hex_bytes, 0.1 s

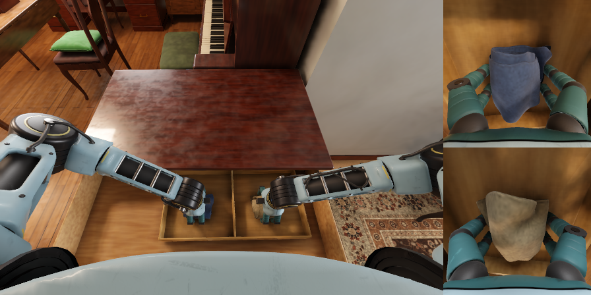R 161 676 170, 0 99 10, 1 10 -99, 79, tips 18 -48 131, 19 47 131, -19 47 131, -19 -47 131. L -85 676 169, 0 99 10, -2 -10 99, 79, tips 19 48 131, 19 -47 131, -19 -47 131, -19 47 131. Base. Head 0 58. Camera 707, 0 85 53, 100 0 0

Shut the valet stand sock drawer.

7FB7F87E48008008004A28008008008008008008008008008008008008008037E980080080048A800800800800800800800800800800800800800800800800800
